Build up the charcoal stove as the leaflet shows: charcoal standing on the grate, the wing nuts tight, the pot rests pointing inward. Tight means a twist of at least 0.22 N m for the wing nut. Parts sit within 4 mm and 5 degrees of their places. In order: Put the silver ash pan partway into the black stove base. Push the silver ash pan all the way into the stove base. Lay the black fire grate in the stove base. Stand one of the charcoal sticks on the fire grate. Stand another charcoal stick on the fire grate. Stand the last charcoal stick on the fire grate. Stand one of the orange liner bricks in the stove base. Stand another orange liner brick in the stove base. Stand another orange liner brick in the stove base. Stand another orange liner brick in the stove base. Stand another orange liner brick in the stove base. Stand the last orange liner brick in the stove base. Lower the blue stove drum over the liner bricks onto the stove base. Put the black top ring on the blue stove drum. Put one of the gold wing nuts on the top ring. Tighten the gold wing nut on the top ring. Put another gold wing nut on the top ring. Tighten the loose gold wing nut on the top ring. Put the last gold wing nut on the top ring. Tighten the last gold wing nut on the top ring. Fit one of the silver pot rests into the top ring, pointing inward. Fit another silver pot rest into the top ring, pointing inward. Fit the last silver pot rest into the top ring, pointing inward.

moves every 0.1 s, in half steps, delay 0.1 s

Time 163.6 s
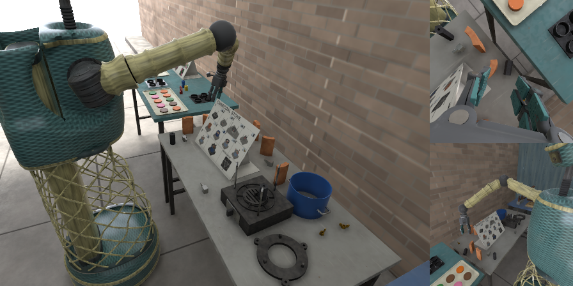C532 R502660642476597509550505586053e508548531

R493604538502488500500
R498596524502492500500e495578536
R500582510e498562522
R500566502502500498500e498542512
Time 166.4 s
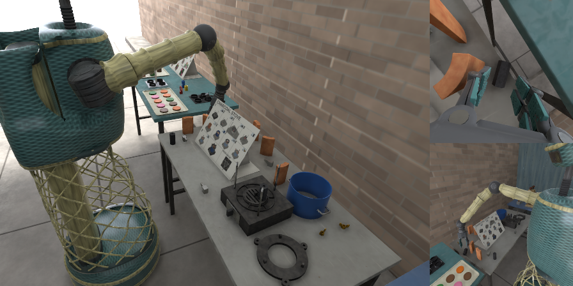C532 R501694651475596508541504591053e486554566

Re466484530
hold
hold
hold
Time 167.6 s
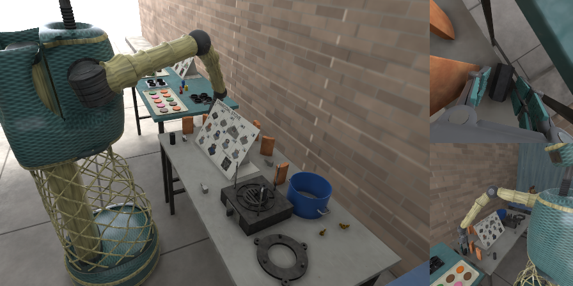C532 R498708652475597508541503591053e482562573

R500510500
hold
hold
R498500500500500500471
hold
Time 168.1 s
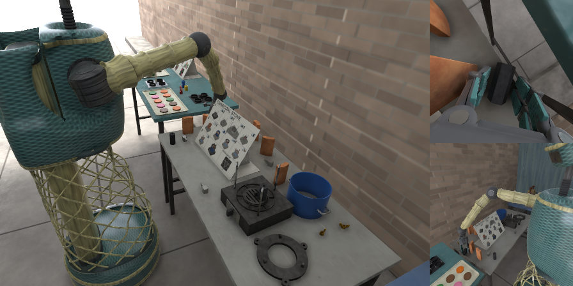C532 R498710652475597508541503591053e482565573

hold
R500498500
hold
hold
hold
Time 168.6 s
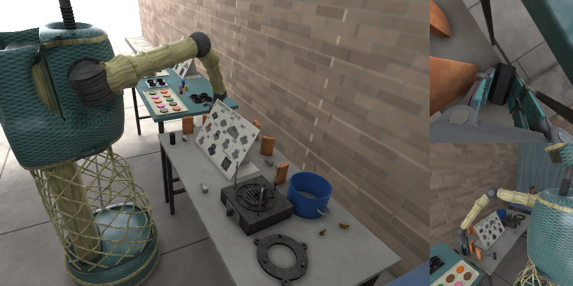C532 R498710652475597508541503591036e482565573

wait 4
R498498500
Re520508482
Re534516468
Re538522465
Re538526465
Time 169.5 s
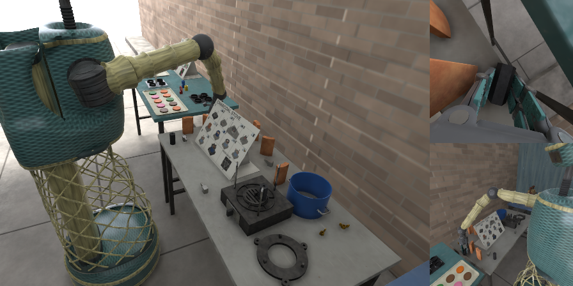C532 R497710652475597508541503591036e486566570

Re534524464
Re535528462
Re535532462
Re531532464
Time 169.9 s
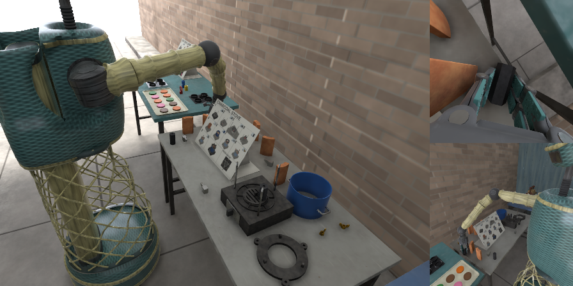C532 R497710652475597508541503591036e494572562

R500500500e531536460
Re531542458
R500498500e527540464
R500484500e518518474
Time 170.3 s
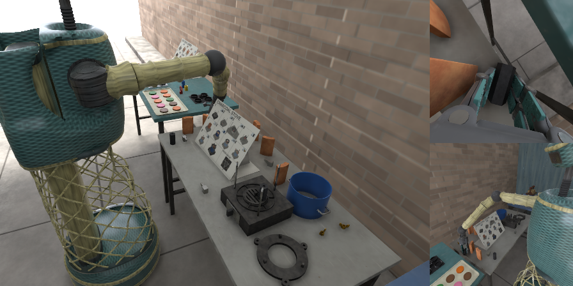C532 R497710652475597508541503591036e500580554

R498464500
R498438500
R500414500
R498396496498500500500
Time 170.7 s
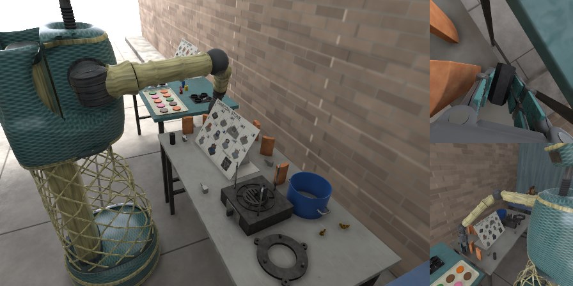C532 R497700652476597508541502591036e503577550

R494384488498500498500e502408472
R483386464494504490500e494384470
R471398438490506482500
R461412417486508476500
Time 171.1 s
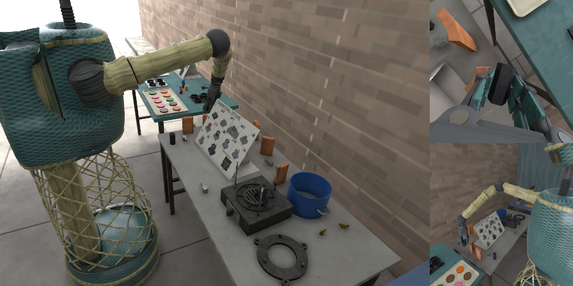C532 R495677647482598507543502590036e503556544

R459426403482510472500
R463434395480512470500
R470438392480512470500e412366503
R474462390478512470500e406392517
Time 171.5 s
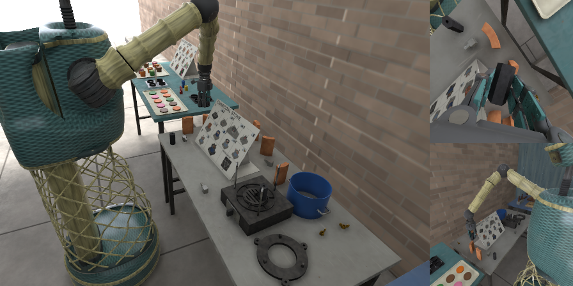C532 R486659623506600495552501586036e485515542

R478492384476514468500e410422533
R480522386476514468500e411452555
R484542388476512470500e409478577
R490550390474512470500e447510565
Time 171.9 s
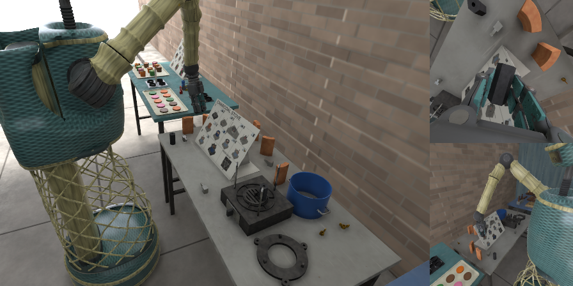C532 R482661601525595480559501581036e470503548

R496550390474512470500e507542536
R504552388476512472500e554566513
R510554386476514472500e562578511
R512554388474514472500e552586521
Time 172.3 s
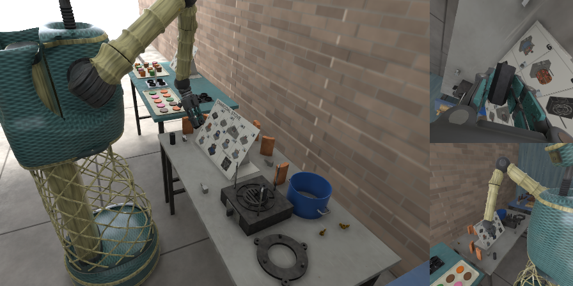C532 R482671577542582462567501575036e469510556

R514552390472512472500e552594521
R520552390472512472500e542594527
R528550386472512474500e548602515
R530550384470512474500e548606511
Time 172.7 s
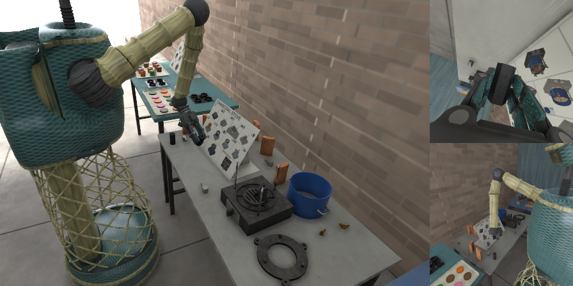C532 R486684550553561441574501567036e483534560

R534550386470512474500e530606522
R533546398472512476500e514598528
R533540412474510480500e510590524
R531538424478508484500e512582514
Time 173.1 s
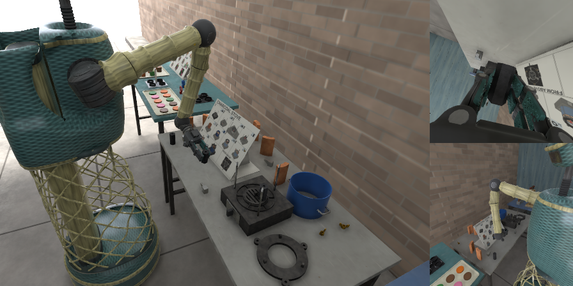C532 R493693530556540427579500561036e488550563

R525534438484506488500
R517526458490504492500
R510518478492502494500
R506512490
